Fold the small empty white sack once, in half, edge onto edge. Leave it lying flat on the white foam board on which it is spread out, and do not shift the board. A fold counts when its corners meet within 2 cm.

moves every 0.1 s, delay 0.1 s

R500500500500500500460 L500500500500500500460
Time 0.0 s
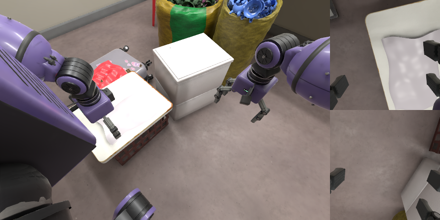C558 R564618333500600500431500573128e594534257 L444626320500600500431500573128e378513312

R495500502501499501460 L498500501502502500460
R488501505502498503460 L496501502504506500460
R480502508503497505500 L494502502506510499500
R474504510505496507500 L492503503508513499500
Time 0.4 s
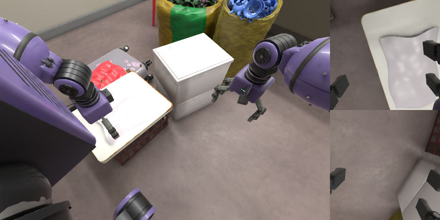C558 R561618334497600502430496571123e593535257 L443627321500600504436497577123e378512312

R469506512506495508460 L490504503510515499460
R466507513506494509460 L489505503511517500460
R462509515507494510460e491514506 L488507505512519499460
R460512516507494511460 L487508506513520499460
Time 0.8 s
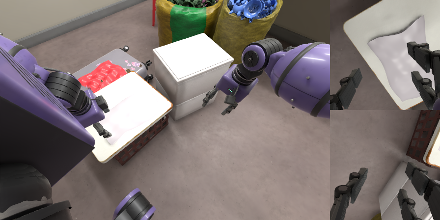C558 R546621339484598509426482564055e591541258 L439629322504598519457485589086e374512306

R458513517508493511461 L486510505514521499460
R456515517508492512500 L487511505515523499466
R455516517508493512500 L486512505515523499500
R454518517509493512500e479526507 L486513505515523499500
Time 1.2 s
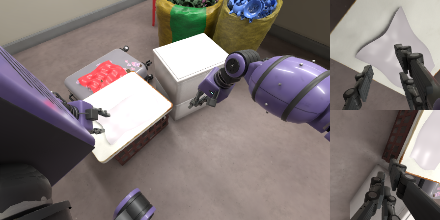C558 R527627347466592517424462553003e584550261 L433634325515592536488465593041e368515294

R455519517509493512500 L486514505515523499500
R457520517508493511500 L486514505515523499500
R459520516507494510500 L487515505515523499500
R461520515507494510500 L488515504514522499500
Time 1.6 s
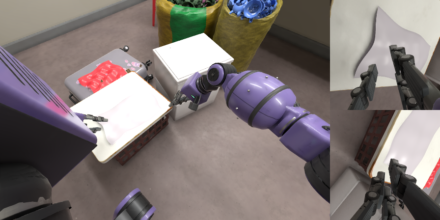C558 R508635354448583522427444539003e573562264 L427640327532582548519445581030e362522275

R464520514507495509500 L489515503513521499500
R468520513506495508500 L490514504513519499500
R473519511505496506500 L491514503512517499500
R477517509504497505500 L492513502510515499500
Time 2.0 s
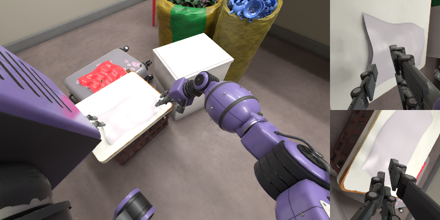C558 R493644360436573524433431528003e556573267 L422646329549571551540430559030e362537253

R485515506503499503500 L495511501508513499500
R493513502 L498509500507510500500
R499508501 L500505500505506500500
R500503501 L500502500502503500500
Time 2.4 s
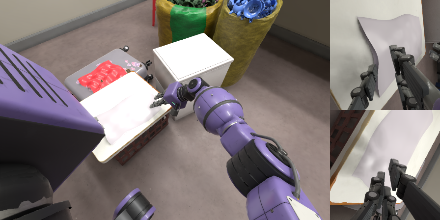C558 R487650362433569525435428525003e544576269 L421651329558565549549424542030e367552241

hold
hold
R500501500
R501505502500503500500 L500504501
R501509503500506500500 L501508502
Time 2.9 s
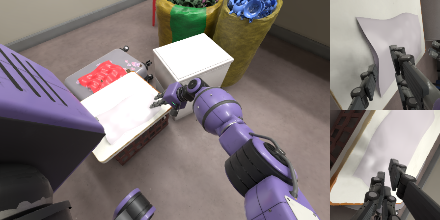C558 R487650362433570526435428525003e543576270 L421651329559564549550423540030e368553240

R501513502500508500500 L502509503
R501514500500508500500 L503508504
R500512500500506500500 L506506505
R501511500500503500500 L507504506
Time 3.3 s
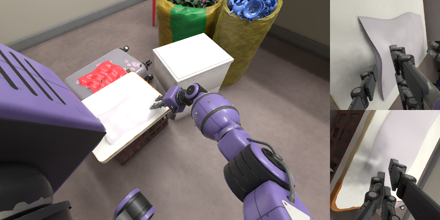C558 R488655363436570532438428531003e543579267 L422655330559564549550423541030e368557242

R502511499 L508503507
R503510498 L508502507
R502506498 L509500507
L508499506
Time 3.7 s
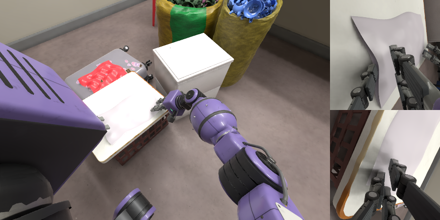C558 R488660363437569534439428533003e541581267 L425656333559564549550423541030e368558246

L506500505
R500501500 L505500504
hold
hold
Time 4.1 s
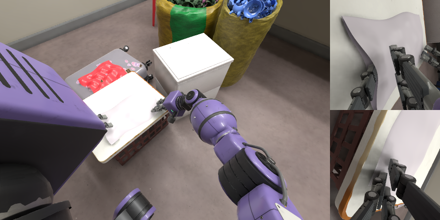C558 R489660363437570534439428533002e541581266 L428656335559564549550423541030e368558249

hold
L500500500500500500470
hold
hold
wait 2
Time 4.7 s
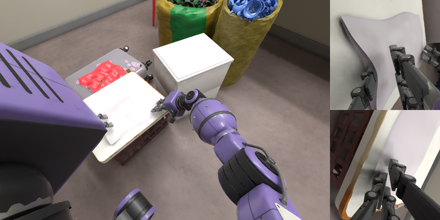C558 R489660363437570534439428533003e541581267 L428656335559564549550423541028e368558249

hold
hold
hold
hold
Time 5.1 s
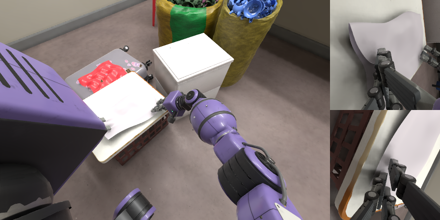C558 R489660363437570534439428533002e540581267 L428656335559564549550423541000e368558249

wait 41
L500497500
L500492500499500501500
L501485502498500503500
L503478504496500504500
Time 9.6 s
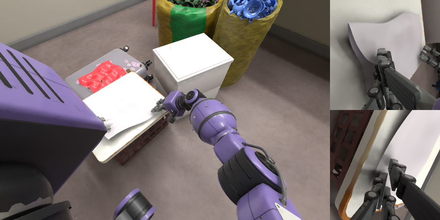C558 R489660363437570534439428533002e540581267 L428654336559565549550424541000e367556250

L505475505495500505500
L507476505495500506500
L507483504496500505500
hold
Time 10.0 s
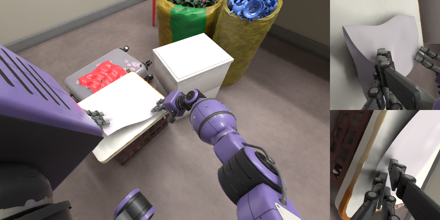C558 R489660363437570534439428533002e540581267 L430644338553572544556431546000e362536268

hold
L500500500500500500500
hold
hold
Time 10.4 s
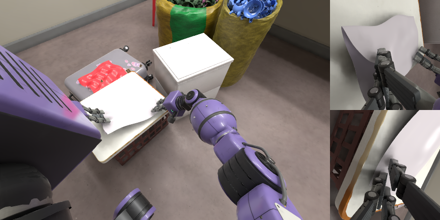C558 R489660363437570534439428533003e541581267 L431643338552574543557433547000e362531274

R500500500
hold
hold
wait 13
L508488507496500505500e501488512
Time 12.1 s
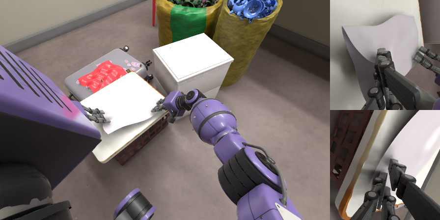C558 R489660363437570534439428533003e541581267 L431643338552574543557433547000e362531274

L515477514492500510500e505478528
L524471517487501515500e510468547
L532471516482503518500e517462564
L542474514478504519500e526464578
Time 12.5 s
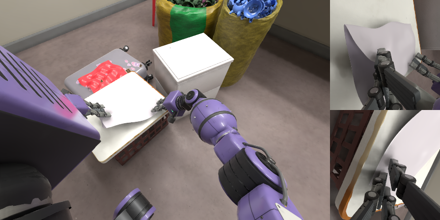C558 R489660363437570534439428533003e541581266 L432637344546576546558435549000e363528278

L548478513477504519500e537468586
L547485517481503516500
L537493522489501512500
L531500525492500509500
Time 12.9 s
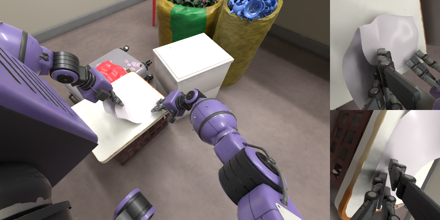C558 R488660362437569534439428533002e541581266 L448629352527594522572465559000e375515309

R500500500 L532506523492500509500
L530512521494500508500
L527515519495500507500
L523519518497500505500
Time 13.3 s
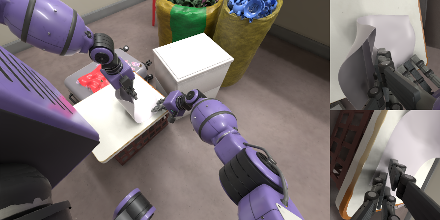C558 R489660362437570534439428533002e541581266 L462631362514598511576482562000e397512332

L520522516498500503500
L515525513499500502500
L513527512
L511528509500500500500
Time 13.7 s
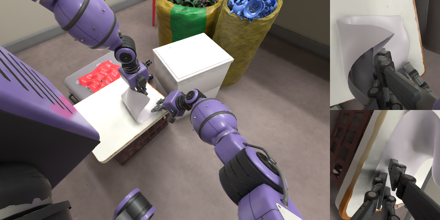C558 R489660363437570534439428533003e541581266 L471641369508599507577489563000e424509345

L508527507
L506524506500500500500
R500499500 L504522505
R501493500e510497499 L502518502
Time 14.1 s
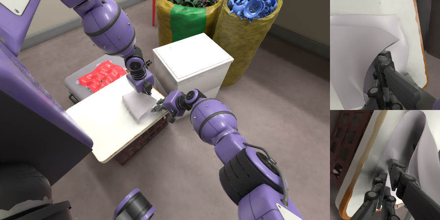C558 R489660363437570534439428533003e541581266 L475653372508599506577490563000e441515349

R504487498e521496497 L501513501501500500540
R516486490e536500488 L500508501501500500540
R526487481e547501480 L501506501500500500540
R526481478499500499500 L503503503500500500540
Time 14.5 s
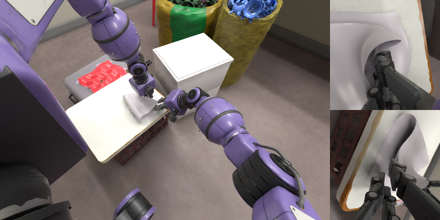C558 R492656361437570534439428533003e551581264 L476659373508599507577490563000e446519350

R517471480498500497500 L505503505500500500540
R503462486498500497500 L506502506500500500540
R490460493498499497500 L507503507500500500527
R477470506498499498500e497478518 L505503506
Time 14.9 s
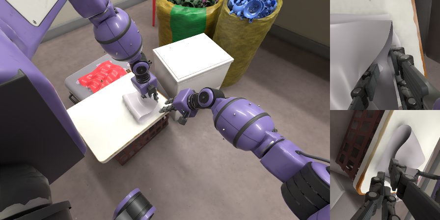C558 R499644353440573534436431535003e570575258 L478659375508599506577490563038e447521351

R469484518 L505502504
R468503521
R474518518 L502503502
R486532512
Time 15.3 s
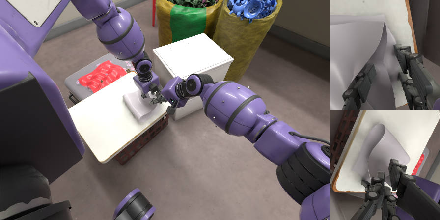C558 R487637358441574532435433535003e563570266 L480659377507600506577490563045e447522350

R497539508
R506541503
R509538499
R511530496
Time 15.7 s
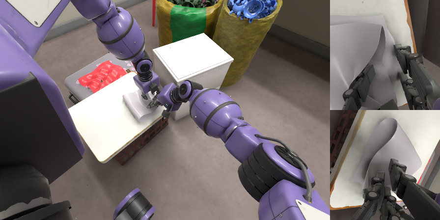C558 R485652361441574531435433535003e548577267 L480659377507600506577490563045e447522350

R511522495
R507512497
R504508498
hold
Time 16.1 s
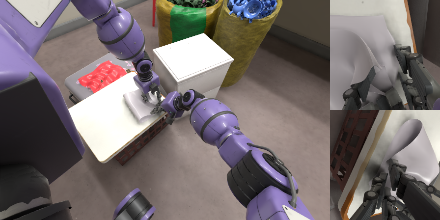C558 R488661360441574533435432535003e545581266 L480659377508600506577490563045e448522351

hold
L500499501
L502495502501500499476
L508491507
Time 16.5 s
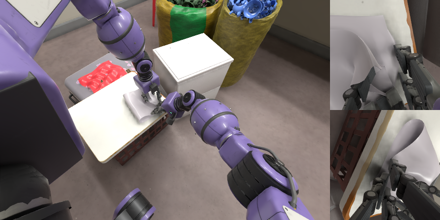C558 R489661360441574533435432535003e545581265 L480659377508600506577490563045e447521350

L513487511
L511479509501500499500
L505468506
L496458504
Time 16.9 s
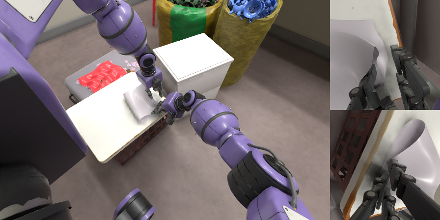C558 R489661360441574533435432535002e545581265 L484653380509599508577488563025e446518350

L487454502499500500485
L475460496497500502500
L464470490495500505500
L455485487495500507500
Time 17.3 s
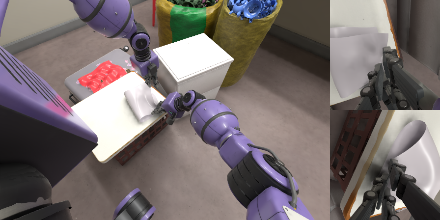C558 R489661360441574533435432535002e545581265 L479634381508599507577489563005e427509346

L451498485495500506500
L454511485496500504500
L461520487
L472530490
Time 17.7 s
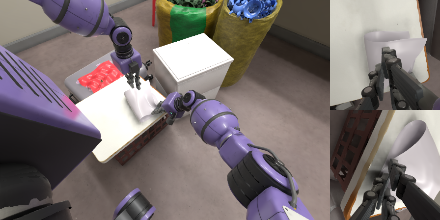C558 R489661360441574533435433535002e545582265 L459632374501600501577499564005e410510340

L482537494
L492538498
R500503499 L497535499e546509517
L498532499e536515512
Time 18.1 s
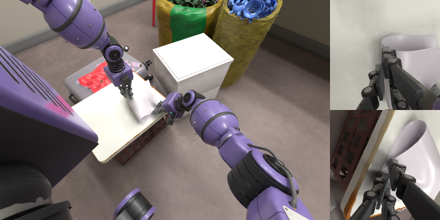C558 R489661360441574533435433535002e545581265 L450647371500600500577500564005e421511344

L498529499
L499522500
L500514500
L500503499
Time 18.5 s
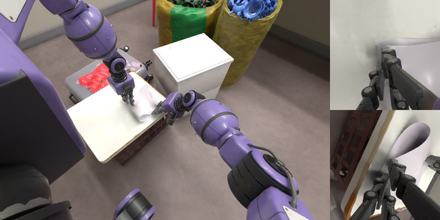C558 R489661360441574533435433535002e545582265 L450658372500600500577500564004e433517349

L501487499e496488499
L503474495
L509468489
L517473477
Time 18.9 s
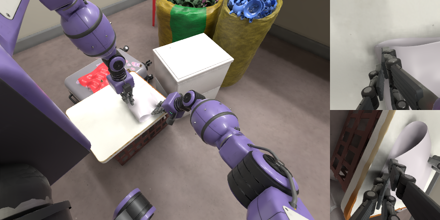C558 R489661360441574533435433535002e545581265 L450654370500600500577500563005e431513348

L525482466
L529493460e504494501
L529502461e524497507
L520513473e536503510
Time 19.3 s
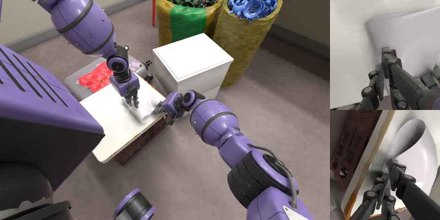C558 R489661360441574533435433535002e546582265 L460645357500600501577500564005e426508346

Re499496502 L511521485
L503526493e530516507
Re496497501 L500527496
L498523499
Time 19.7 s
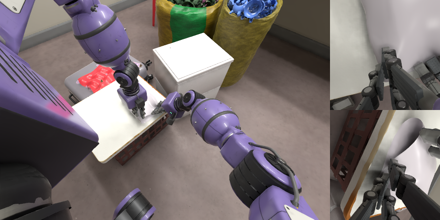C558 R489661360441574533435433535002e547581266 L466653349500600500577500564005e441511349

L500515500
L498509500
hold
hold
